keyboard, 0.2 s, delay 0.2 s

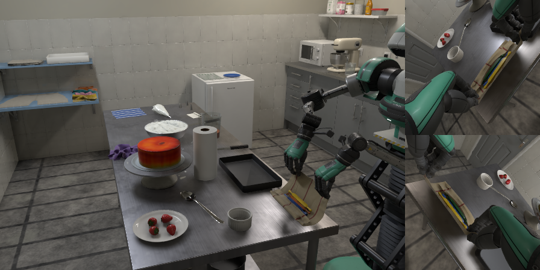R 386 646 1324, 9 99 7, -78 12 -62, 0, tips 13 43 124, 22 51 126, 4 51 125, -13 47 121, -27 49 109. L 441 644 1146, 11 99 -1, 99 -11 -5, 0, tips 14 -43 125, 21 -51 126, 3 -50 126, -12 -47 122, -28 -49 109. Base. Camera 1594, 0 34 94, 100 1 0

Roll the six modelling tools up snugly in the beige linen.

R> d1 w1 L> d2
